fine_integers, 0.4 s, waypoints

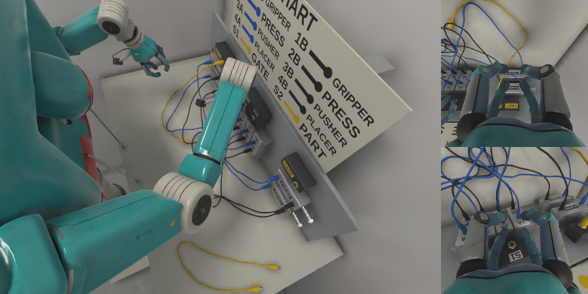R 482 46 203, 16 32 -94, 74 59 32, 33, tips 0 -23 123, 23 0 123, 0 23 123, -23 0 123. L 334 280 200, 43 0 -90, -64 71 -31, 30, tips 0 22 123, 22 0 123, 0 -22 123, -22 0 123. Base. Camera 237 -331 764, 26 40 -88, 91 -40 9
48228,4648,20295,13064,27937,5608,3254,0,-2281,12304,2271,0,12314,0,2313,12341,-2277,0,12340,33426,27966,20042,-10424,25157,-2389,3047,0,2203,12318,2194,0,12299,0,-2183,12334,-2168,0,12309,0,0,0

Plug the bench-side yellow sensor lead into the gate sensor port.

46850,-8683,22783,13842,27853,7504,3247,0,-2302,12316,2277,0,12309,0,2336,12258,-2315,0,12358,33418,27978,20047,-10424,25154,-2395,3031,0,2254,12353,2197,0,12305,0,-2175,12338,-2193,0,12291,5,2,0
